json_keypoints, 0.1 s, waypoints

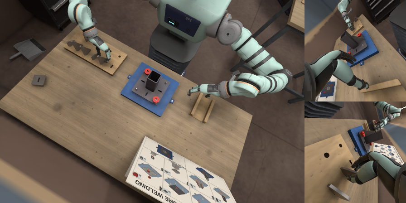R 487 -252 54, 31 0 -95, 0 100 0, 22, tips 13 22 104, 17 56 105, 4 57 105. L 436 251 118, 0 0 -100, -34 94 0, 70, tips 13 2 105, 18 -81 106, 3 -81 105. Base. Camera 771 111 690, -32 -5 -95, -49 87 12
{"right": {"points": [450.2, -252.2, 168.2, 487.3, -273.2, 54.1, 487.4, -231.4, 54.1], "thumb": [12.8, 22.2, 104.4], "index": [17.3, 56.4, 105.3], "middle": [3.8, 56.8, 105.2]}, "left": {"points": [435.4, 250.9, 238.1, 420.2, 293.1, 118.0, 451.1, 208.6, 118.2], "thumb": [12.7, 1.8, 104.5], "index": [17.7, -80.9, 105.6], "middle": [3.2, -80.8, 105.4]}, "base": [0.0, 0.0, 0.000]}

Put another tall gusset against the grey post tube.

{"right": {"points": [449.6, -252.7, 164.7, 486.8, -273.8, 50.7, 486.7, -232.6, 50.5], "thumb": [13.0, 22.0, 104.5], "middle": [3.8, 56.8, 105.1]}, "left": {"points": [435.3, 251.2, 238.7, 420.1, 293.4, 118.6, 451.0, 208.7, 118.8], "index": [17.7, -80.7, 105.7], "middle": [3.2, -80.6, 105.4]}, "base": [0.0, 0.2, 0.001]}
